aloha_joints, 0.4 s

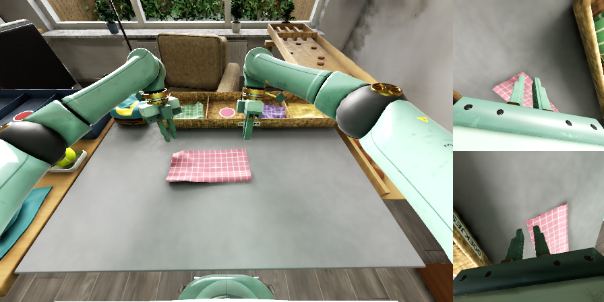R joints 103 7 -93 46 154 -125 -7, 589 -72 826, -41 9 -91, -91 -4 41, 20. L joints 90 29 -67 71 141 -140 -39, 580 193 826, -30 -9 -95, 69 -71 -14, 16. Torso joints 180. Base. Head 0 52. Camera 217 0 1205, 62 0 -78, 0 -100 0
[1.574, 0.500, -1.173, 1.242, 2.462, -2.439, -0.683, 0.15, 1.800, 0.120, -1.622, 0.808, 2.682, -2.190, -0.118, 0.18, 0.180, 0.000, 0.000, 0.000, -0.002, 0.901]

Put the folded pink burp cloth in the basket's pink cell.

[1.601, 0.483, -1.169, 1.293, 2.470, -2.449, -0.700, 0.19, 1.857, 0.261, -1.639, 1.072, 2.619, -2.068, 0.059, 0.21, 0.181, 0.000, 0.000, 0.000, -0.003, 0.900]
